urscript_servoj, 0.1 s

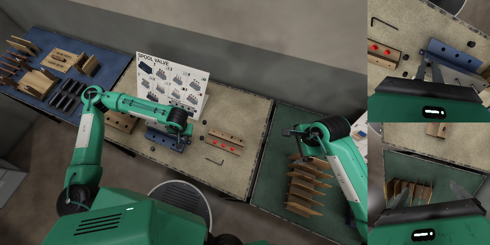R joints 104 74 -90 109 -82 101 107, 507 -436 231, 0 0 -100, 95 32 0, 110. L joints 89 26 -87 118 90 -93 -80, 450 33 136, 0 0 -100, -14 99 0, 18. Torso joints 594. Base. Camera 209 -113 942, 36 18 -92, 31 -95 -7
servoj([1.8173, 1.2899, -1.5733, 1.8972, -1.4340, 1.7690, 1.8621]) # right
rq_move(0) # right
servoj([1.5470, 0.4478, -1.5126, 2.0537, 1.5737, -1.6207, -1.3987]) # left
rq_move(214) # left
set_torso([0.594])
set_base([0.000, 0.000, 0.0000])

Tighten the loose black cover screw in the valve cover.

servoj([1.8131, 1.2914, -1.5757, 1.8990, -1.4372, 1.7632, 1.8617]) # right
servoj([1.5358, 0.4477, -1.5102, 2.0556, 1.5641, -1.6228, -0.9262]) # left
set_torso([0.597])
set_base([0.000, 0.000, -0.0001])
